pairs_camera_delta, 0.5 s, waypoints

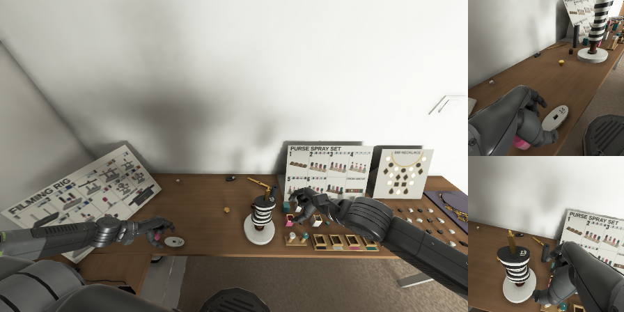R 204 182 540, -46 62 64, 14 -66 74, 43, tips 15 7 125, 15 86 125, 7 44 74, -10 40 66, -22 39 59. L -280 339 649, 39 81 44, -47 59 -66, 33, tips 15 -14 125, 15 -79 125, 6 -43 74, -10 -40 66, -21 -39 59. Base. Head 15 42. Camera 1496, 0 -75 -66

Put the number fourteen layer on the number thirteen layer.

R: position x=+0 y=+0 z=+0 rotation rx=+0.0 ry=+0.0 rz=+0.0 thumb thumb_x=+1 thumb_y=+0 thumb_z=+0 index index_x=+0 index_y=+0 index_z=+0 middle middle_x=+0 middle_y=+0 middle_z=+0 ring ring_x=+0 ring_y=+0 ring_z=+0 little little_x=+0 little_y=+0 little_z=+0 | L: position x=+21 y=+29 z=+25 rotation rx=+0.0 ry=+0.4 rz=+0.3 grip=-3 thumb thumb_x=+1 thumb_y=-2 thumb_z=+0 index index_x=+1 index_y=+2 index_z=+0 middle middle_x=+0 middle_y=+0 middle_z=+0 ring ring_x=+0 ring_y=+0 ring_z=+0 little little_x=+0 little_y=+0 little_z=+1 | base forward=+0 left=+0 turn_left=+0.0 | head pan=+0.1 tilt=+0.0
